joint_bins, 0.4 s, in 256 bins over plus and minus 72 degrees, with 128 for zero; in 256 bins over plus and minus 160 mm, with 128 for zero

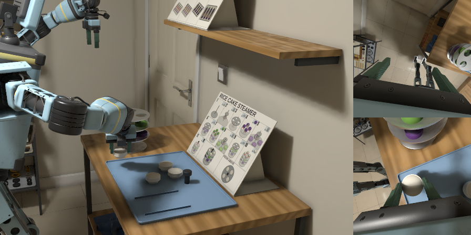R joints 107 80 -108 122 -80 51 -38, 383 -292 80, 14 48 -87, 96 -29 0, 53. L joints 135 45 -88 81 -72 115 -139, 481 310 403, 0 0 -100, 0 -100 0, 110. Torso joints 485. Base. Camera -163 -1718 725, 46 83 -32, 88 -48 2

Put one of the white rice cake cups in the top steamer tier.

134 128 127 129 130 131 130 115 128 128 128 128 128 128 128 255 128 128 128 128
